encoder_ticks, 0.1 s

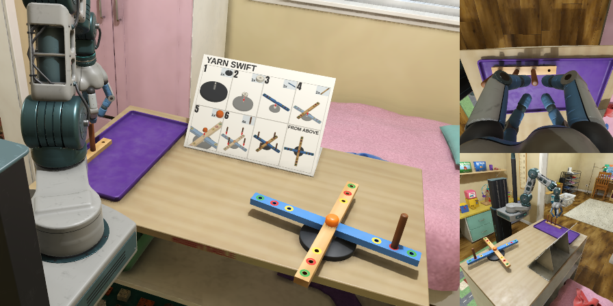R joints -38 14 10 118 0 48 69, 515 240 146, 8 3 -100, 69 -72 3, 36, tips 0 -28 157, 27 0 157, 0 27 158, -27 0 157. Torso joints 584. Base. Camera -529 -485 773, 82 24 -51, 32 -95 7
1619,2210,2161,3386,2051,2590,2836,36,0,-28,157,27,0,157,0,27,158,-27,0,157,584,0,0,2048

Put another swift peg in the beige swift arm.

1619,2210,2166,3388,2051,2583,2836,36,0,-28,157,27,0,157,0,28,158,-27,0,157,584,0,0,2048
